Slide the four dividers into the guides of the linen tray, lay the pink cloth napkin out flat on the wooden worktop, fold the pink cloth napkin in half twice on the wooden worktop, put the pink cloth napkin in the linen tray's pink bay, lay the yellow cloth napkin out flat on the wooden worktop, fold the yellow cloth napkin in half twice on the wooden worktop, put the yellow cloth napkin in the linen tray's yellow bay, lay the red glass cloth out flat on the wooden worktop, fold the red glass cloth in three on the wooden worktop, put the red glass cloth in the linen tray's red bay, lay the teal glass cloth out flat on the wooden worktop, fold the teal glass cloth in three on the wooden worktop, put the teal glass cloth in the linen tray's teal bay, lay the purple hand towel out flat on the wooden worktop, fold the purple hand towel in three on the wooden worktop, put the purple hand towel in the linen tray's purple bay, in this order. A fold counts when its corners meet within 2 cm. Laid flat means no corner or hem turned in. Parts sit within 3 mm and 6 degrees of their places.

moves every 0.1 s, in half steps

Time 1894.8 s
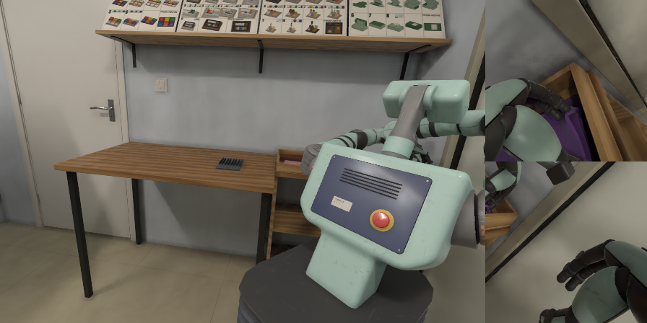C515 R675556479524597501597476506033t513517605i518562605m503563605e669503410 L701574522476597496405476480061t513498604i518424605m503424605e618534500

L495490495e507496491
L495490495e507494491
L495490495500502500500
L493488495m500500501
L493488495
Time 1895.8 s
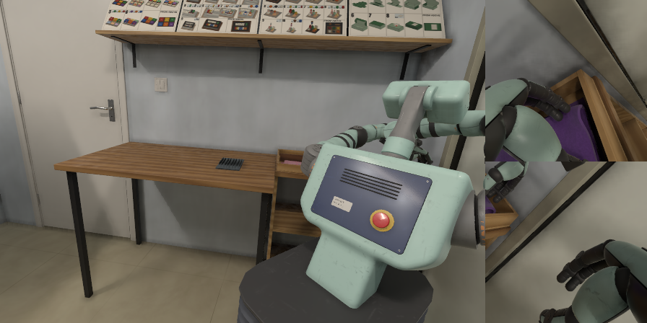C515 R675556479524597501597476506033t513517605i518562605m503563605e669503410 L700568522478598496404478481062t513498604i518423605m503424606e617530500

L498466498501500490500
L498466498503500490500
L500470496503500492500
L500474496501500494500
L500484496
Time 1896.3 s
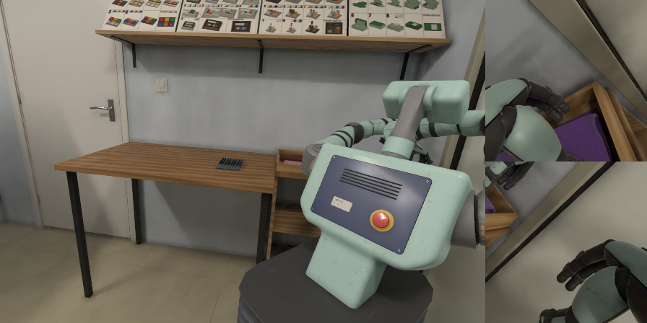C515 R675556479524597501597476506033t513517605i518562605m503563605e669503410 L701561522486599498403486481062t513498604i518423605m503424606e614527503

L498492496500500498500
L498496496
hold
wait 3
L496498497
hold
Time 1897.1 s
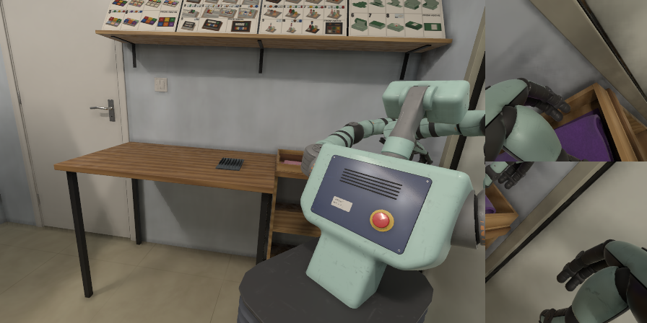C515 R675556479524597501597476506033t513517605i518562605m503563605e669503410 L701561522486599497403486481062t513498604i518423605m503424606e614527503

hold
L496498497t500499500i500501500
L490502497500502502500m500501500
L484508498500506504500t500497500i500503500m500503500
L480514500501512506500t500495500m500501499
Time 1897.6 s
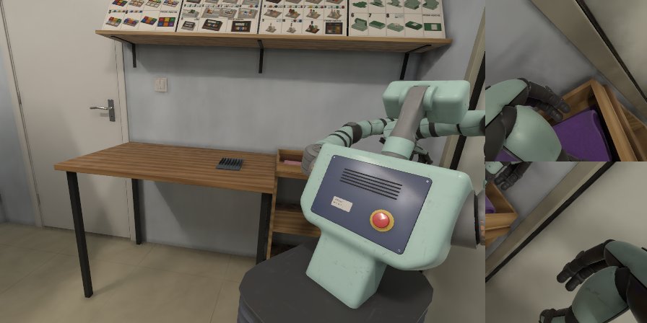C515 R675556479524597501597476506033t513517605i518562605m503563605e669503410 L700562522485599498403485482060t513497604i518424605m503424606e612527504

L476516503499514508500t500497500i500502500m500502500
L476518501499514510500t500497500i500502500m500501500
L478522501499514510500t500493500i500505500m500503500
L480520500499512506500t500499500i500501500m500501500
L484518498500508504500i500501500m500502500
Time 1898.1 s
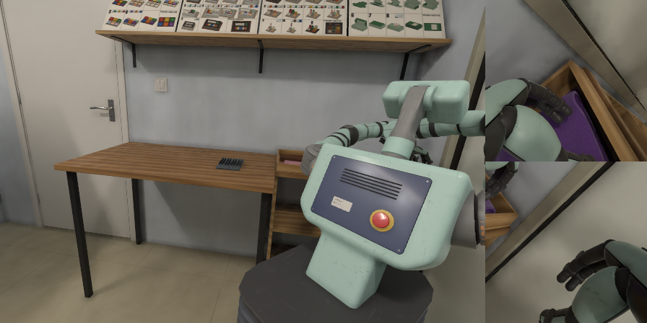C515 R675556479524597501597476506033t513517605i518562605m503563605e669503410 L694568524477597499403477496049t513490604i518429605m503428605e610530507

L490516497
L496514497
L498512498
L498512498
L498510496
